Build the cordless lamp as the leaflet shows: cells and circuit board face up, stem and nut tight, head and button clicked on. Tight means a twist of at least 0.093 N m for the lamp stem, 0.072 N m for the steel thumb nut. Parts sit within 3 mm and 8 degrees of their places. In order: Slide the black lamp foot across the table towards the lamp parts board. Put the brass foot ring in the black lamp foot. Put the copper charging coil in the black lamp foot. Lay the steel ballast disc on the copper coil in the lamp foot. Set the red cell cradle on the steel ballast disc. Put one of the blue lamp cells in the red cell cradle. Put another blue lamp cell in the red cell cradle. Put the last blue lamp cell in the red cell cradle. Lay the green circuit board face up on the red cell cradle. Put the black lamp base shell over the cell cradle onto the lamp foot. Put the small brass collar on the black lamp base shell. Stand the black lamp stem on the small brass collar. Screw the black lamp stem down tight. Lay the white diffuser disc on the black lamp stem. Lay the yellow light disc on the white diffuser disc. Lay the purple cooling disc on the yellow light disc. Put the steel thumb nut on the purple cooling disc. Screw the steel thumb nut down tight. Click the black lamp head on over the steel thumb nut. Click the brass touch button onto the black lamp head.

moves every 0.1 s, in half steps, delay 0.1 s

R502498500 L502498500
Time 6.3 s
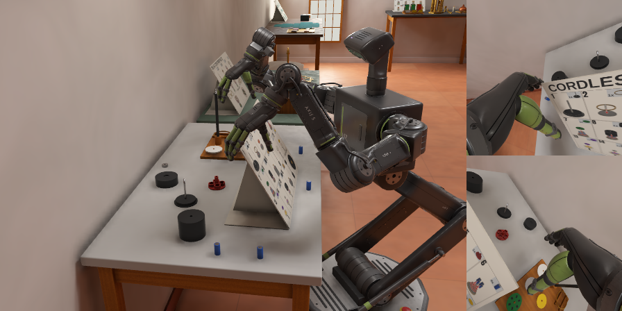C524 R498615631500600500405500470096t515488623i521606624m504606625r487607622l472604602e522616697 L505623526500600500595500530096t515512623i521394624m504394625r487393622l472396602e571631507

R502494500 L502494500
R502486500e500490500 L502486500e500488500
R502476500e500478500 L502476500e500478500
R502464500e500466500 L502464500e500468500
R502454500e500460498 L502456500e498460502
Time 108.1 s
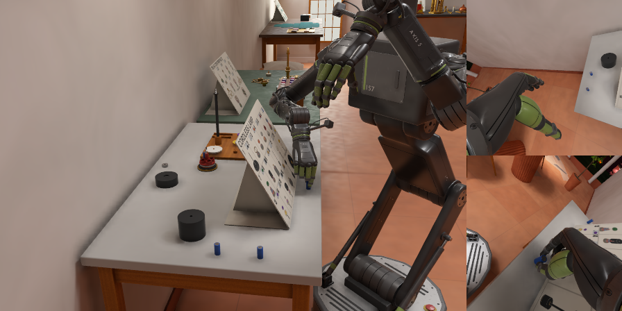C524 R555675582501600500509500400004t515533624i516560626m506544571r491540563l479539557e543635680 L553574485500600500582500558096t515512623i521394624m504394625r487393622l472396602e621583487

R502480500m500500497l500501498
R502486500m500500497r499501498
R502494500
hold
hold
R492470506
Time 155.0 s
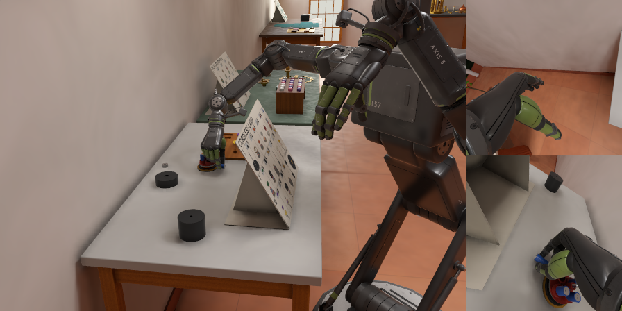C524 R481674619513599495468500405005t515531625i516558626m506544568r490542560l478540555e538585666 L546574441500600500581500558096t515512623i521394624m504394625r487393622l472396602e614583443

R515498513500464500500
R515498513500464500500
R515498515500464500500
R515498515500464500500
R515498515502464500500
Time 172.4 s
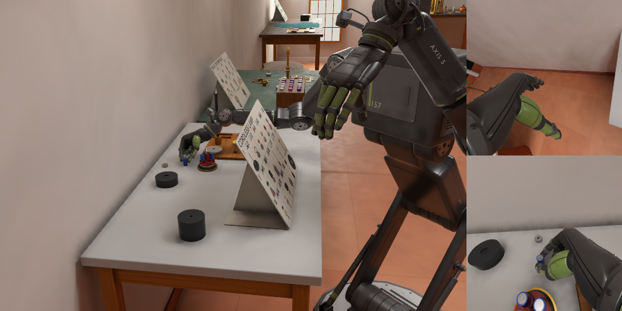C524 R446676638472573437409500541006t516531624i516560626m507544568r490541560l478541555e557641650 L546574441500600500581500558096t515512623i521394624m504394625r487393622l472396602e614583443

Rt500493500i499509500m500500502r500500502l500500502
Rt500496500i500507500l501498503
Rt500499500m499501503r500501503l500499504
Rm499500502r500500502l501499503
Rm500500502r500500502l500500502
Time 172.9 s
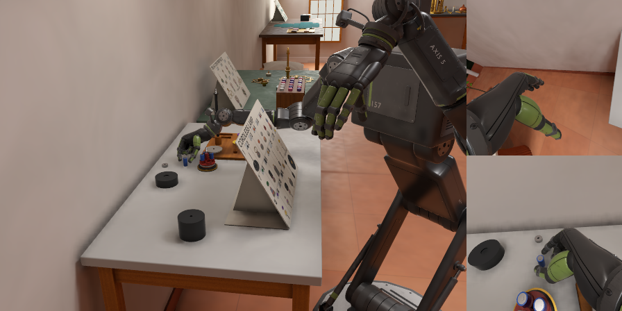C524 R446676638472573437409500541017t515525624i515568626m507544570r490541563l479539557e557641650 L546574441500600500581500558096t515512623i521394624m504394625r487393622l472396602e614583443

Rm500500502
Rm500500502r500500501
Rr500499501
hold
Rm500499501r500499501
R502492500
R504478498
R504464498
R502466496510492498500
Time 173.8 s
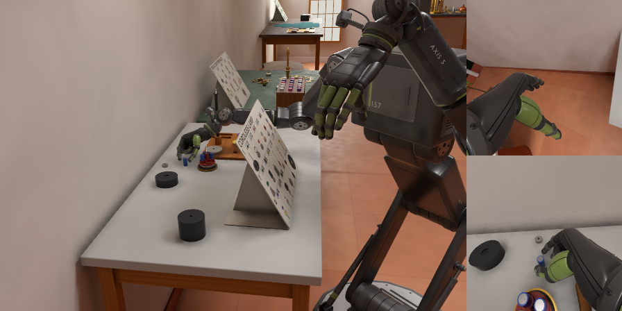C524 R446675638472573437409500541016t516525624i515569626m506543574r490540566l478539559e557640650 L546574441500600500581500558096t515512623i521394624m504394625r487393622l472396602e614583443

R500478496522484497500
R498488496528480495500
R500492496530480495500
R500490494532480495500
R502490494532478495500
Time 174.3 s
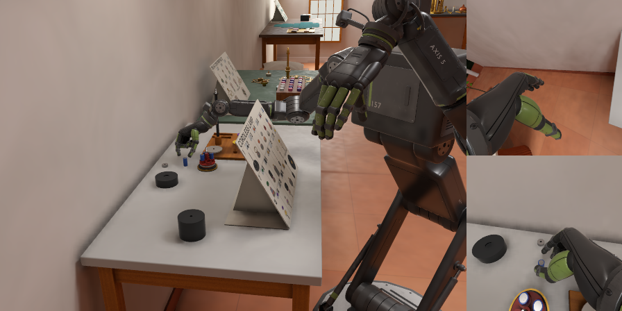C524 R446670638482584449404496529016t516525624i515569626m506543574r490540566l478539559e554635655 L546574441500600500581500558096t515512623i521394624m504394625r487393622l472396602e614583443

R500490494532478495500
R500492494532480495500
R500492492532480495500
R500492492530480495500
R500492494530478495500
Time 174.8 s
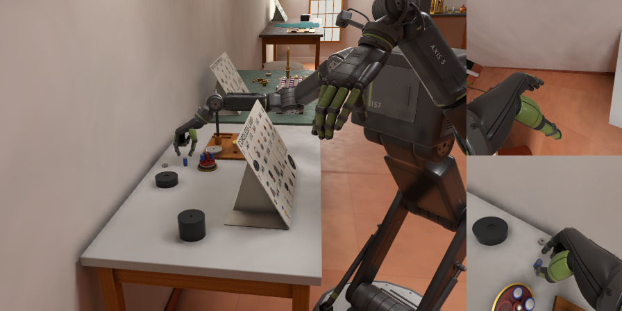C524 R446670637493596474400495508016t516525624i515569626m506543574r490540566l478539559e548627658 L546574441500600500581500558096t515512623i521394624m504394625r487393622l472396602e614583443

R502492494530480495500
R502494496526484495500
R502494496518488497500
R502496498510492498500
hold
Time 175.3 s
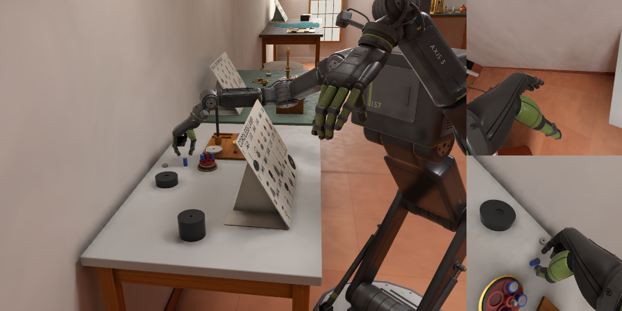C524 R446669637500600498400500491016t516525624i515569626m506543574r490540566l478539559e544621658 L546574440500600500581500558096t515512623i521394624m504394625r487393622l472396602e614583443

hold
R504514498
R504532498
R504536498
R502526500
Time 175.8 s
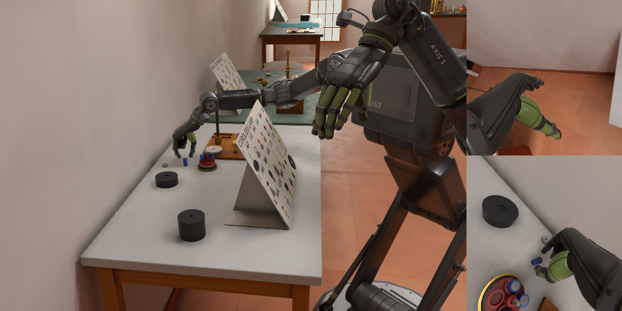C524 R446672637500600500401500490016t516525624i515569626m506543574r490540566l478539559e543622658 L546574441500600500581500558096t515512623i521394624m504394625r487393622l472396602e614583443

R502512498
R504502500
hold
Rt500505500i500494500
hold
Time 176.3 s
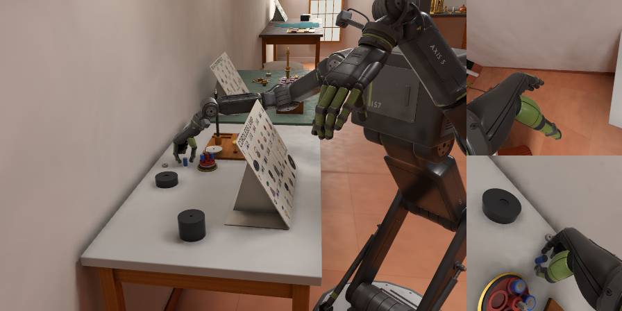C524 R446676637500600500401500490016t516525624i515569626m506543574r490540566l478539559e544624657 L546574441500600500581500558096t515512623i521394624m504394625r487393622l472396602e614583443

Rt499505500i500494500
Rt499504500i500494500
Rt499504500i500494500
Rt500505500i501493500
Rt500502499i500497499
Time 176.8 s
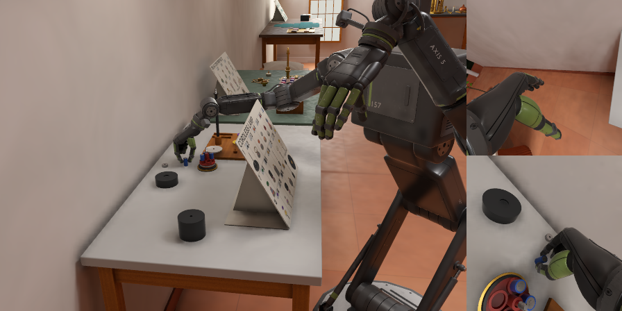C524 R446676637500600500401500490005t515532625i515560626m506543574r490540566l478539559e544624657 L546574440500600500581500558096t515512623i521394624m504394625r487393622l472396602e614583443

R502490500t501505498i501494497m500500498r500501498l501500499
R502486500m500500497r500500497l501500497
R502480500t501508498i501493498m500500497
R504480500t501507499m500500497r500500497
R502484500m500500497l500501498
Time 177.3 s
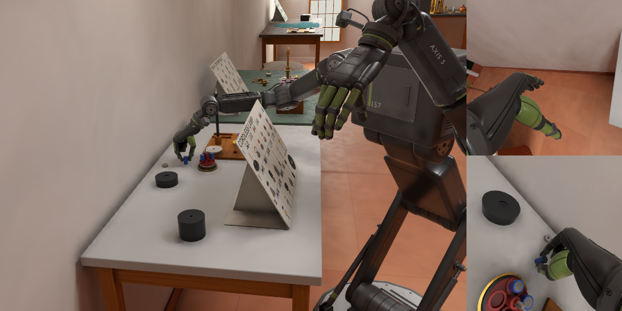C524 R446674637500600500400500490004t515532624i516559625m506543571r490540563l479539557e544623657 L546574441500600500581500558096t515512623i521394624m504394625r487393622l472396602e614583443

R502492500
Rm500500498r500501498l500501498
hold
R504492500e500492504
R514472497500494500500
R523448489500486500500
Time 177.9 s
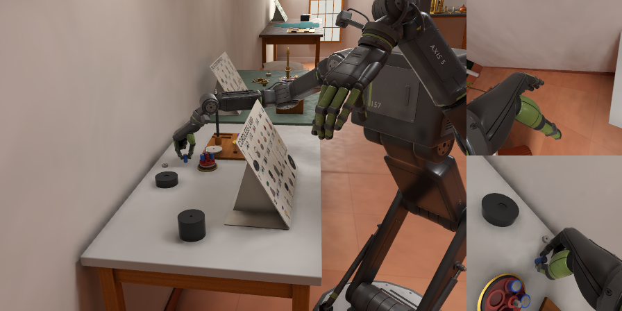C524 R446672637500600500400500490004t515532625i516559626m506544568r490541560l478540554e544622658 L546574441500600500581500558096t515512623i521394624m504394625r487393622l472396602e614583443

R529436471502480500500
R530438453502476498500
R531458437500474498500
R535480435500472496500
R558494467500472496500
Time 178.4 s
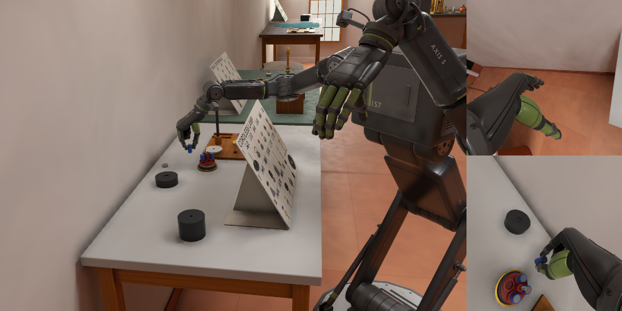C524 R452659628501600501404501472004t515532625i516559626m506544568r490541560l478540554e545617662 L546574440500600500581500558096t515512623i521394624m504394625r487393622l472396602e614583443

R576496503500476498500
R573498523500482498500
R553498522500488498500
R528498511500494498500
hold
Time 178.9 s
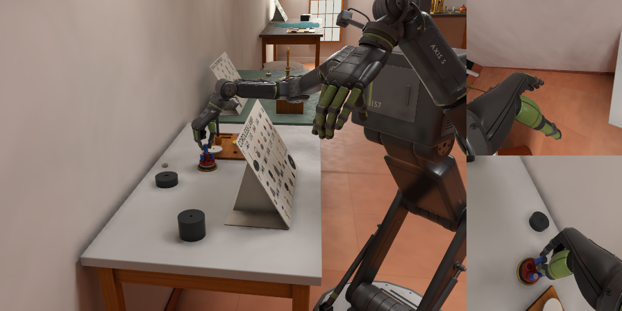C524 R468659626502600502411503454004t515532625i516559626m506544568r490541560l478540554e556620667 L546574441500600500581500558096t515512623i521394624m504394625r487393622l472396602e614583443

hold
R502498500500500500500
R504498502
R504508500500508500500
R502520498500514500500
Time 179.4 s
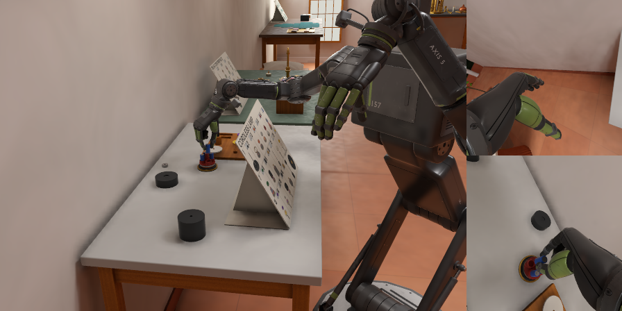C524 R469659627503600502412503453004t515532625i516559626m506544568r490541560l478540554e557620667 L546574441500600500581500558096t515512623i521394624m504394625r487393622l472396602e614583443

R502532498500510502500
R502536500
R502526502
R500512502
R502506500
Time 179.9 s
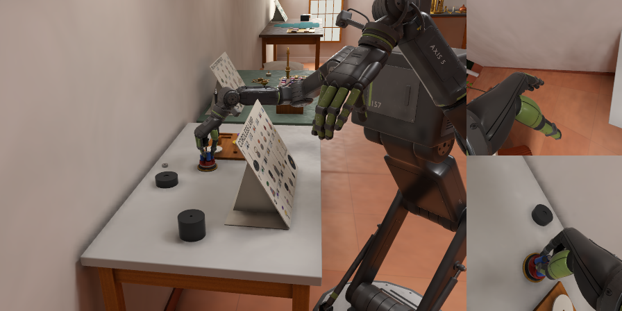C524 R469667627502600502409503459004t515532625i516559626m506544568r490541560l478540554e559624666 L546574440500600500581500558096t515512623i521394624m504394625r487393622l472396602e614583443

R504506500
R504508500
R502510500
hold
hold
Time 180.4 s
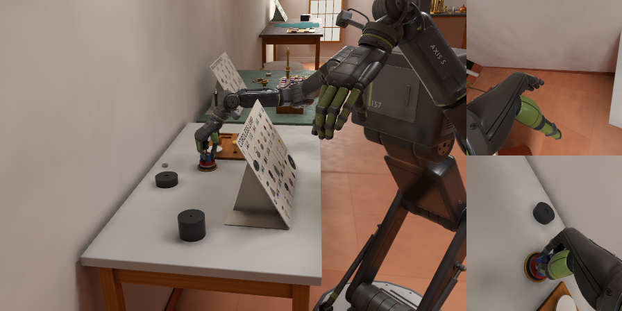C524 R469670627502600501409503459004t515532625i516559626m506544568r490541560l478540554e559625665 L546574441500600500581500558096t515512623i521394624m504394625r487393622l472396602e614583443

Ri501495499
hold
Rt500505499i500496499
Rt500501499i500498499
Rt500498500i500500499
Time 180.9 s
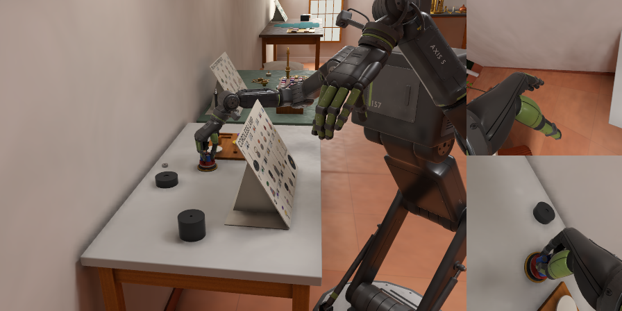C524 R468670627502600502409503459004t515532625i516559626m506544568r490541560l478540554e559625665 L546574440500600500581500558096t515512623i521394624m504394625r487393622l472396602e614583443

Rt500496500i500503500
Rt500495500i499505500
Rt500494500i499508500m500500503r500500502l500500502
Rt500498500i499506500m500499504r500500503
Ri500503500m500499505r500501503
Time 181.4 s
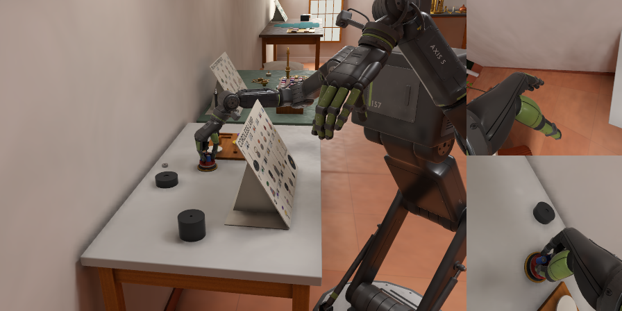C524 R469670627502600502409503459012t515527625i515564626m506543568r490541560l478540555e559625665 L546574440500600500581500558096t515512623i521394624m504394625r487393622l472396602e614583443

R504494500m500500505r500500502l500500502
R504474500m500501505r500500502
R506448502m499502505r500500502l500500502
R516424509m499501502r500500502
R531412515500498500500m500500499
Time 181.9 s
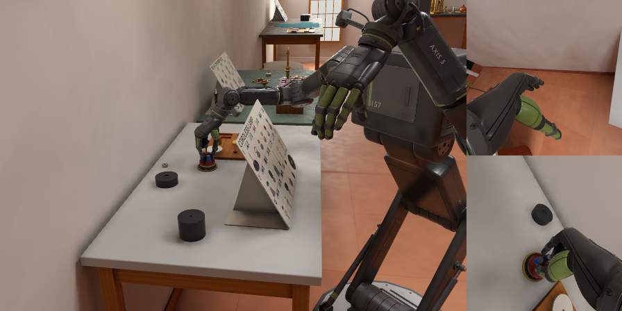C524 R469665627502600502409503459014t515526625i515567626m506544576r490541564l478540558e559623666 L546574441500600500581500558096t515512623i521394624m504394625r487393622l472396602e614583443

R553422532500494500500r500499501l501499501
R566440551498492500500m500500498
R563464571498490500500m500500499
R559484579500490500500
R573498559500490500500
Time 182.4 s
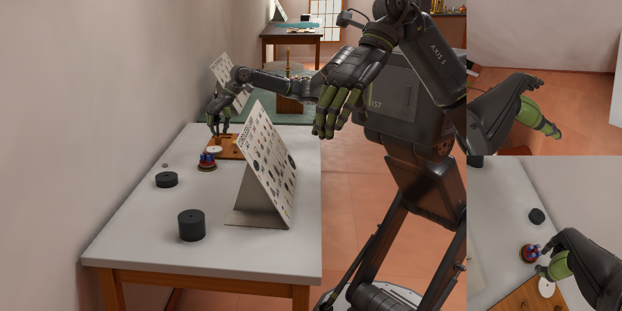C524 R481648638501600501411501454014t515526625i515567626m506544575r490540566l479539559e570623669 L546574440500600500581500558096t515512623i521394624m504394625r487393622l472396602e614583443

R595506532500490500500
R603524521500490500500
R597546522498490500500
R579568526498490500500
R559580529500492500500
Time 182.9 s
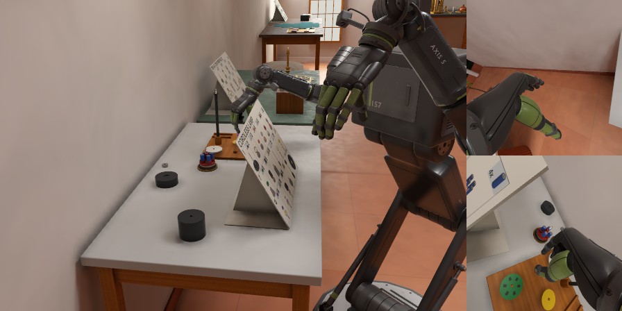C524 R504653649500600500416500446014t515526625i515567626m506544575r490540566l479539559e593631666 L546574440500600500581500558096t515512623i521394624m504394625r487393622l472396602e614583443

R543572524500494500500
R531554517500494500500
R518528509
hold
R502498500
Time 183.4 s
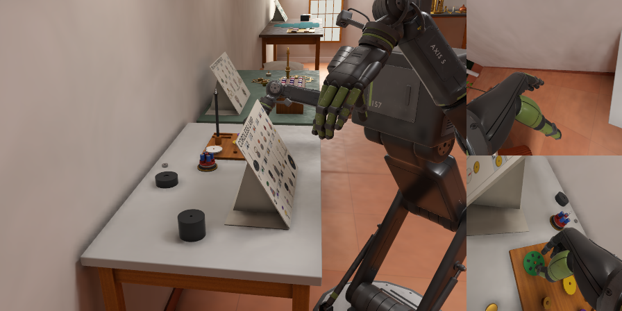C524 R515669654499600500419499442014t515526625i515567626m506544575r490540566l479539559e605635660 L546574441500600500581500558096t515512623i521394624m504394625r487393622l472396602e614583443

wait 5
R500498498
hold
hold
hold
Rt500499500i500502500
Rt500491501i500512502m499501511
Rt500478502i501524502m498511532
Rt500468499i504531499m498539547
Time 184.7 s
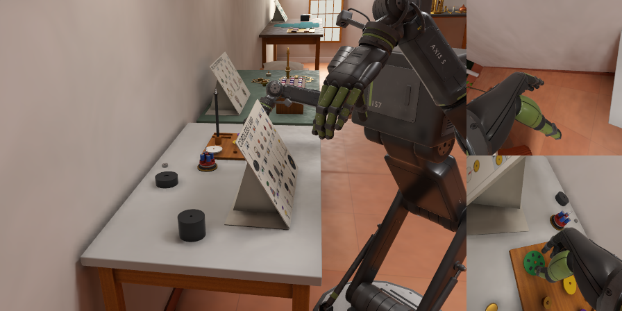C524 R515669654500600500419500442022t515522625i515574627m506544581r490540566l479539559e605635660 L546574441500600500581500558096t515512623i521394624m504394625r487393622l472396602e614583443

Rt500470497i507526496m498560537
Rm502546517
Ri505507498m503527502
Rm502510500
hold
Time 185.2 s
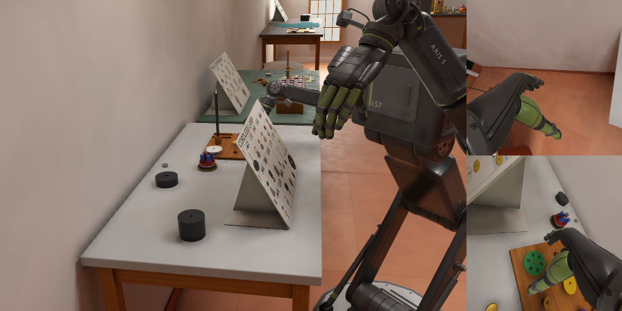C524 R515669654500600500419500442096t515488623i523605624m506603625r490540566l479539559e605635660 L546574441500600500581500558096t515512623i521394624m504394625r487393622l472396602e614583443

Rm500502500
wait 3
R504502500t500513502i500488502m500492500
R506506502t500516502i500484502m500488500
R506510500t500513501i500487501m500488500
R504512500t500503500i500497500m500495500
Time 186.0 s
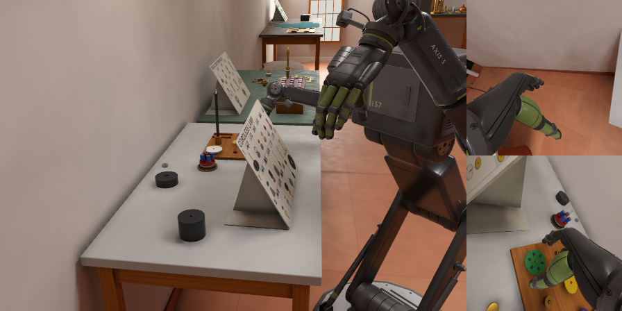C524 R515670655500600500419500442080t515501625i524593626m506597625r490540566l479539559e605635660 L546574441500600500581500558096t515512623i521394624m504394625r487393622l472396602e614583443

R502514500t500501500i500499500m500495500
R500516500t500502500m500499500
R500518498t500507500i500497500m500497500r500500497l500500498
R500516498t500499500i500501500m500499500r499500500l500499500
R502510498t500504500i500498500m500496500r500500499l500500499
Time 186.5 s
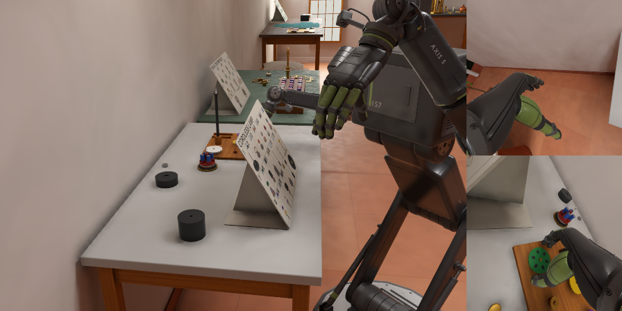C524 R515675655500600500419500442070t515506625i524590626m506592625r490540565l479539558e606636659 L546574441500600500581500558096t515512623i521394624m504394625r487393622l472396602e614583443

R502502498t500497500i500501500m500499500r500500502l500500502
Rr500500501
Rt500502500i500496500m500495500
Rt500508500i500491500m500495500
Rm500495500
Rt500502500i500497500m500495500
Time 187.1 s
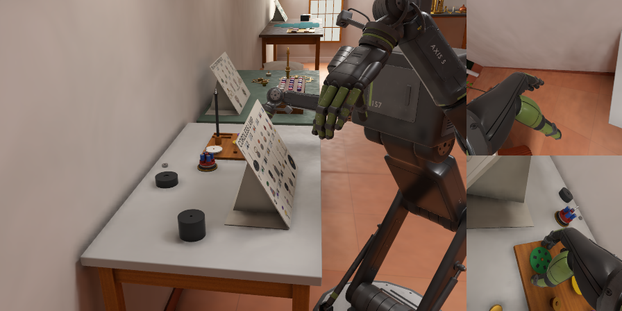C524 R515676654500600500419500442064t515507625i524586626m506586625r490540566l478539560e606637658 L546574441500600500581500558096t515512623i521394624m504394625r487393622l472396602e614583443

Rt500501500i500498500
Rm500499500l500500499
Rt500506499i500496499m500498499r500500497l501500497
Rt500502500i500500499m500499500r500501500l501500500
Ri500499500m500498500
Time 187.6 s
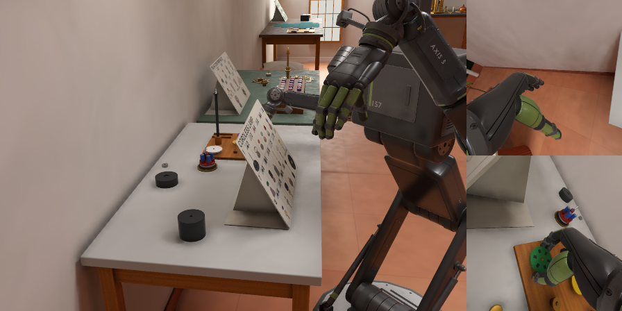C524 R515676654500600500419500442053t515512625i524580625m506581625r490540565l479539558e606637658 L546574441500600500581500558096t515512623i521394624m504394625r487393622l472396602e614583443

Rt501504500i499497500m500497500r500501498l500500499
hold
Rt500507499i500495499m500495499
Rr500500497l501500498
R500492500t500507499l501501498
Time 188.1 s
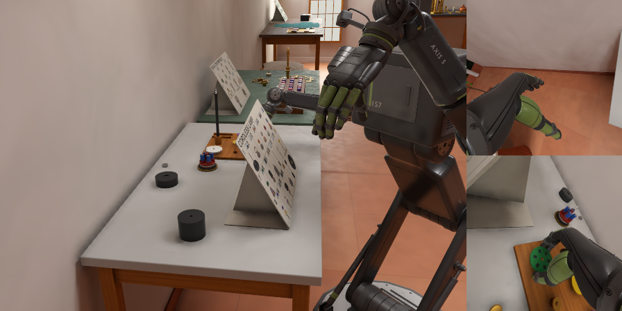C524 R515676654500600500419500442051t515513625i524579625m506579625r490541563l479539557e606637658 L546574441500600500581500558096t515512623i521394624m504394625r487393622l472396602e614583443

R500484500r500500497l501501498
R502480500i499496500r500500497l500500498
R502482498
R500488498r500501498l500500498
hold
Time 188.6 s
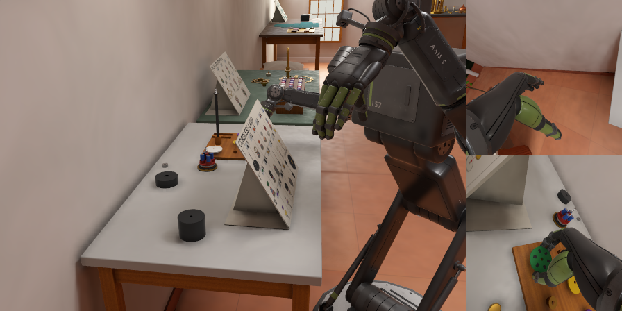C524 R515673654500600500419500442051t515513624i524579625m506578625r490541559l479540554e606636659 L546574441500600500581500558096t515512623i521394624m504394625r487393622l472396602e614583443

hold
hold
R484470491500494500500t500512499i500494500m500495500l500501499
R465440482500488500500t501518498i499491499m500492499r500501499
R449422476500484500500
R439422469498482500500t501518497i499489498m500491498r500501498l500501499
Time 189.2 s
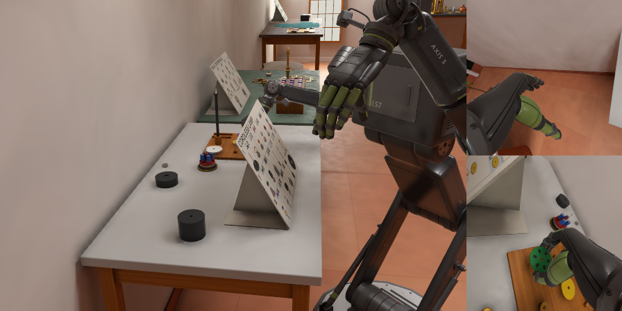C524 R511666653499600500421500438049t515514624i524578625m506577625r490542558l478541552e601634662 L546574441500600500581500558096t515512623i521394624m504394625r487393622l472396602e614583443

R426440463500480500500
R412462456500480500500
R406482452500480500500
R402494452500480502500
R402504452500480502500e394460497
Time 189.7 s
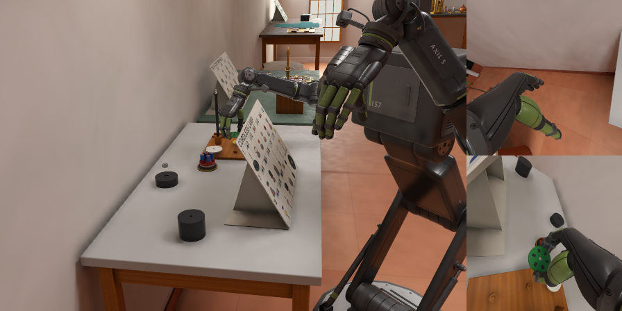C524 R490654643500600499434500425047t514515624i524577625m506576625r490543556l478542551e575626669 L546574441500600500581500558096t515512623i521394624m504394625r487393622l472396602e614583443

R406512454500480502500
R424514463500484502500
R443512471500490502500
R471506485500494502500
hold
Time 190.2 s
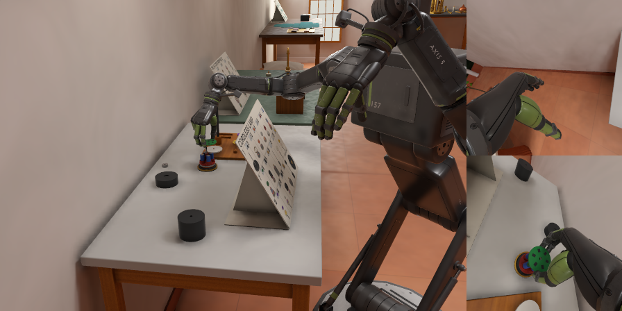C524 R467657632501600500446501416047t514515624i524577625m506575625r490543556l478542551e550616666 L546574440500600500581500558096t515512623i521394624m504394625r487393622l472396602e614583443

hold
hold
R502498500498500502500
Rt503518497
R502502500
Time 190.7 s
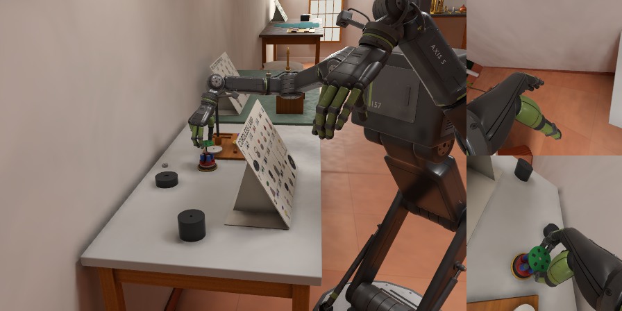C524 R466657632500600499447499415047t514515624i524577625m506575625r490543556l478542551e549616666 L546574441500600500581500558096t515512623i521394624m504394625r487393622l472396602e614583443

R504512502500500502500
R504516502
R504516502500500502500
R504508500
R504502500
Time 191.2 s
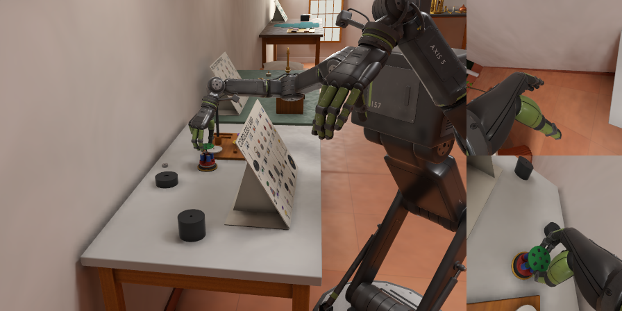C524 R466661632499600499447498415047t516515624i524578625m506575625r490543556l478542551e550617665 L546574441500600500581500558096t515512623i521394624m504394625r487393622l472396602e614583443

hold
Rt500518497
hold
hold
hold
R504496500
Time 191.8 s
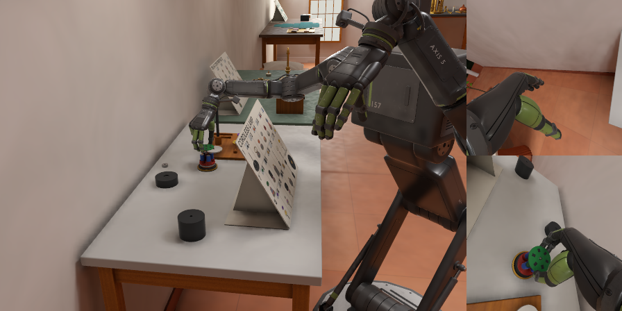C524 R466661632498600499447498415047t514515624i524578625m506576625r490543556l478542551e551618665 L546574441500600500581500558096t515512623i521394624m504394625r487393622l472396602e614583443

hold
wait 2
R504510500
R504520500t502517498i498489499
R504522500
R504518500
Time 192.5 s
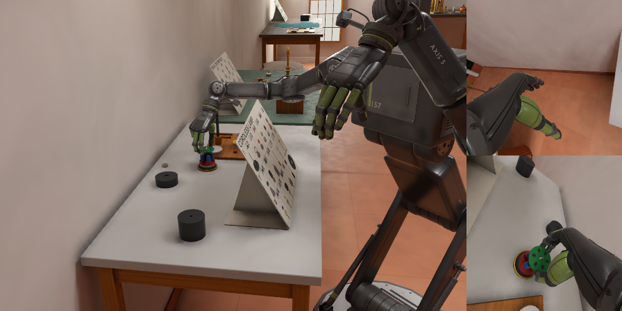C524 R466664632498600499447498415047t514515624i524578625m506576625r490543556l478542551e551619665 L546574440500600500581500558096t515512623i521394624m504394625r487393622l472396602e614583443

R504510500
Rt501515497i500492499m500492499
Rt501515497m500492499
hold
Rt502516496
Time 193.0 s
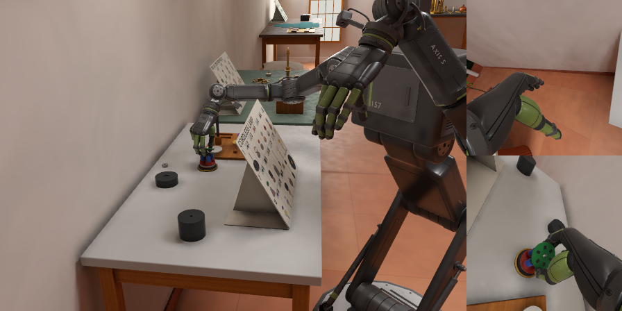C524 R466666632498600499447498415031t515522624i524567625m506569624r490543556l478542551e551620664 L546574441500600500581500558096t515512623i521394624m504394625r487393622l472396602e614583443

hold
hold
Rt502513497m500495499
Rt501505499i500499500m500498500
Rt500499500i500501500m500501500
Rt500497500i500503500m500503500
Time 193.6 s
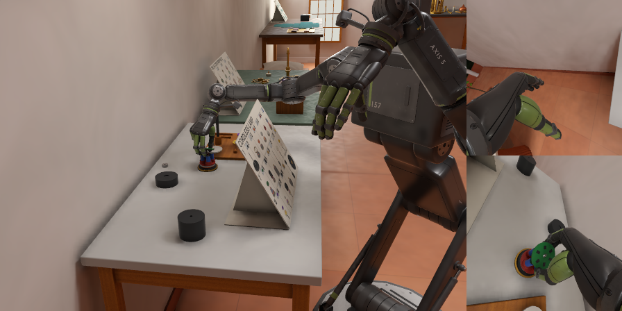C524 R466666632498600499447498415032t515521624i524567625m506569624r490543556l478542551e551620664 L546574441500600500581500558096t515512623i521394624m504394625r487393622l472396602e614583443

Rt500496500i500505500m500506500
Rt500485500i500518500m500518501r500500503l500500502
Rt500483500i500521501m500522501r500499504l501498505
Rt500488500i500515500m500515501r500496505l500499503
Ri500506500m500505500r500498505l501498505
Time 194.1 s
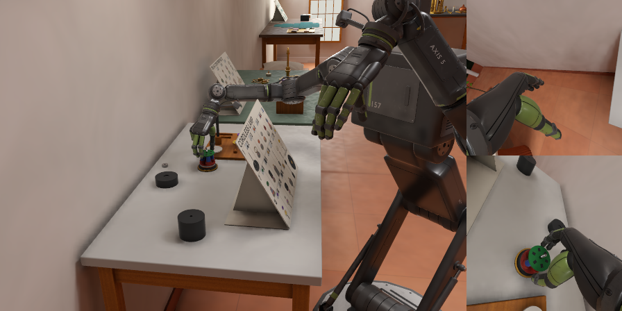C524 R466666632498600499447498415068t515505624i524587626m506589625r490542559l478541554e551620664 L546574441500600500581500558096t515512623i521394624m504394625r487393622l472396602e614583443

Rr499500504l500499504
Rr500501503
Rr500500502
Rr500500502l501500501
hold
Rr500500501
R504494500
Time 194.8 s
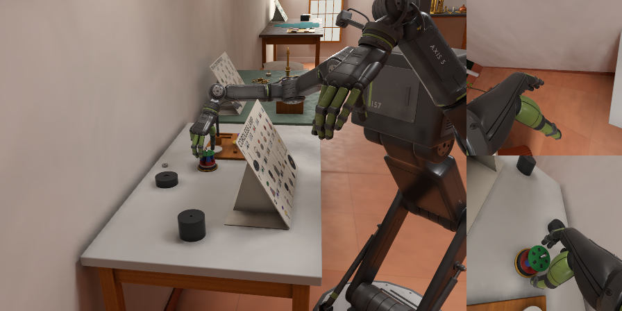C524 R466666632498600499447498415072t514503624i524590625m506591625r490541566l479539559e551620664 L546574441500600500581500558096t515512623i521394624m504394625r487393622l472396602e614583443

R502478500
R502456500
R502428498
R502406498
R502394500
